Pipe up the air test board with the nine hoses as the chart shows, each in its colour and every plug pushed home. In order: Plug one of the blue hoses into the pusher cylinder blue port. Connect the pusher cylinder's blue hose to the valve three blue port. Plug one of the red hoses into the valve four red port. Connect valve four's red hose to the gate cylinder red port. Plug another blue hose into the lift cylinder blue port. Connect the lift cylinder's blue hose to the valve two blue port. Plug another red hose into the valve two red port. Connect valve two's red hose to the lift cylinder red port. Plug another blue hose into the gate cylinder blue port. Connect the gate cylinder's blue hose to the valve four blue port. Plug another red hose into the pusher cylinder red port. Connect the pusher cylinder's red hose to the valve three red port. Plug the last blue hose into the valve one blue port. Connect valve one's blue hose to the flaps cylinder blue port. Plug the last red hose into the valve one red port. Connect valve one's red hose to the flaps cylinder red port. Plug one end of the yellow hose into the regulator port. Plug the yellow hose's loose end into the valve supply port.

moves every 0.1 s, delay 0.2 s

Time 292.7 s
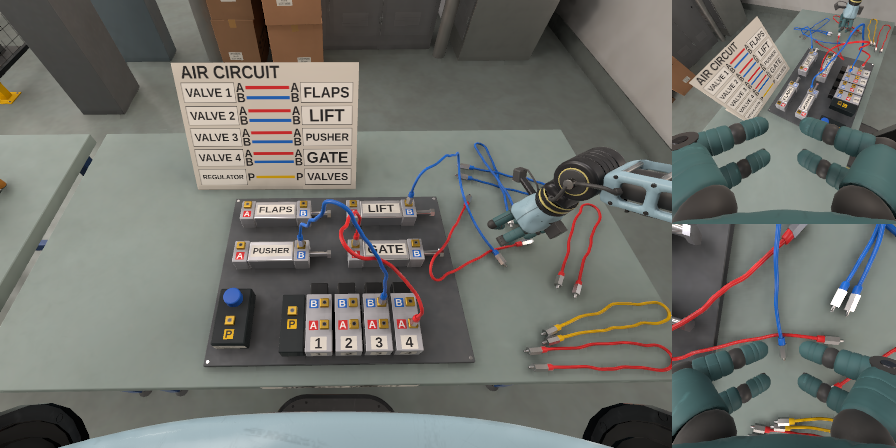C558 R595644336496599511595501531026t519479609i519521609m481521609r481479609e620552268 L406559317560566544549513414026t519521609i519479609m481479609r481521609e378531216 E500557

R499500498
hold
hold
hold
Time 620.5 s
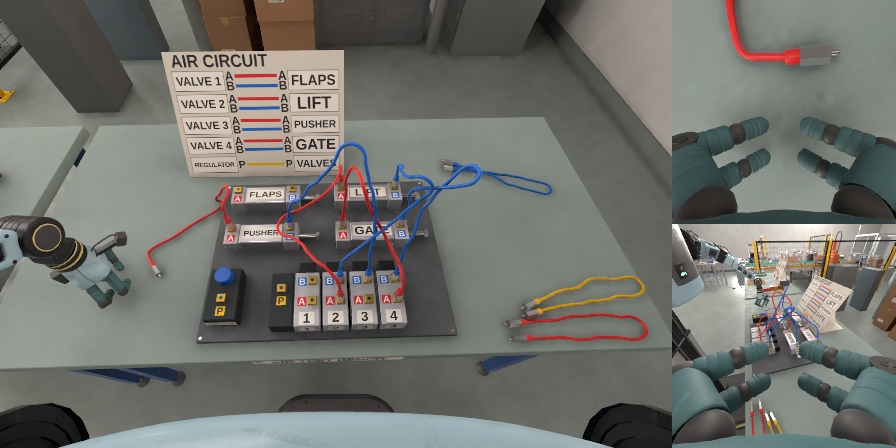C558 R616573311406526524525500597026t519479609i519521609m481521609r481479609e624571235 L382663319507600505560500420026t519521609i519479609m481479609r481521609e375560257 E500557

hold
hold
L500492500500496500500
L501485502500491500500
L502479505500480500500
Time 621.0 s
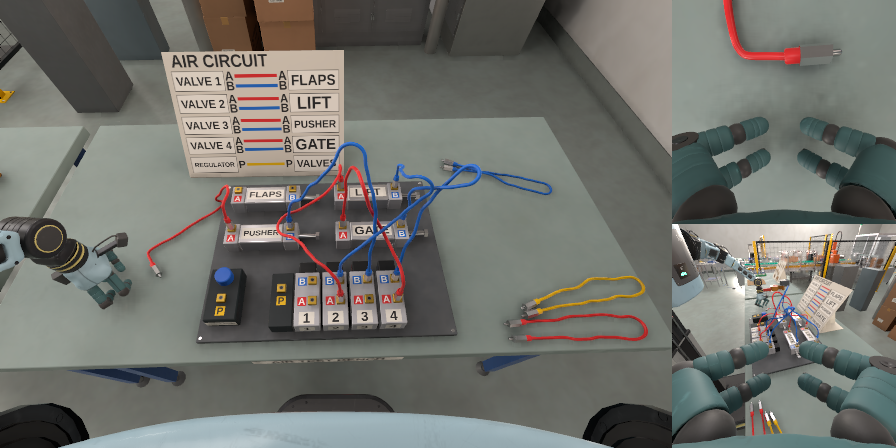C558 R616573311406526524525500597026t519479609i519521609m481521609r481479609e624571235 L382664319507600505560500420026t519521609i519479609m481479609r481521609e375560257 E500557

L504477508500468500500
L508479512500458500500
L511483514500452500500e501496507
L514489516500450500500e503499512
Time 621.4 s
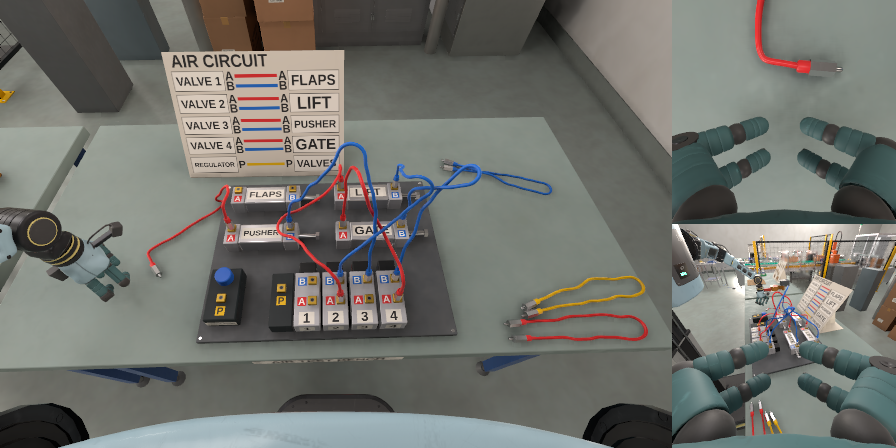C558 R616573311406526524525500597026t519479609i519521609m481521609r481479609e624571236 L383658321506600507575500434026t519521609i519479609m481479609r481521609e375558255 E500557

L515494516500449500500e504500515
L516498515500449500500
L516501514500449500500
L517503512501452500500
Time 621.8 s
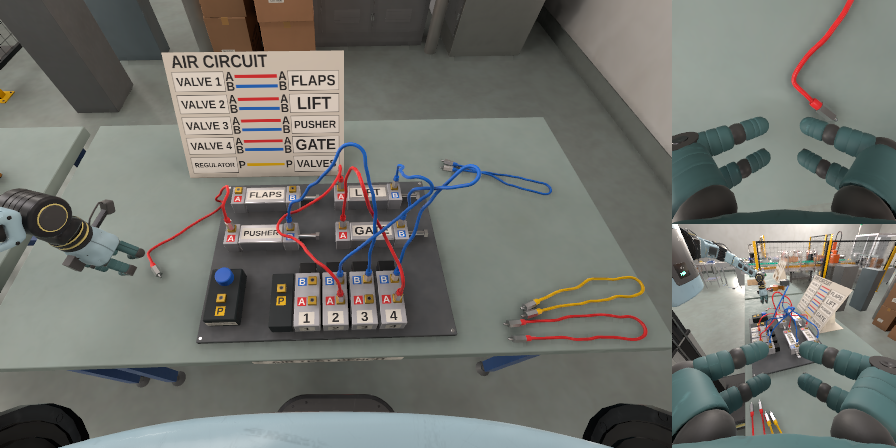C558 R616573311406526524525500597026t519479609i519521609m481521609r481479609e624571236 L387653326501600508599500486026t519521609i519479609m481479609r481521609e375557258 E500557

L516506510501455500500
L512509508501464500500
L509511505500473500500
L505508502500485500500
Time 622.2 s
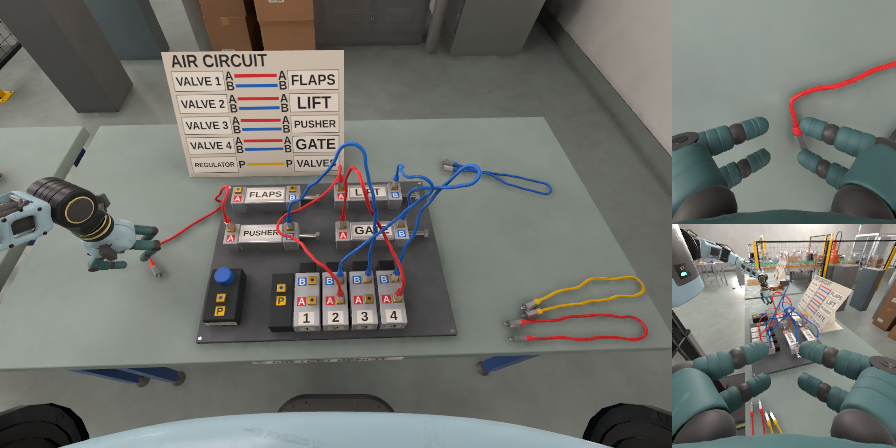C558 R616573311407526524525500597026t519479609i519521609m481521609r481479609e624571235 L393654331496600508590500543026t519521609i519479609m481479609r481521609e377559263 E500557

L502504500
hold
hold
hold
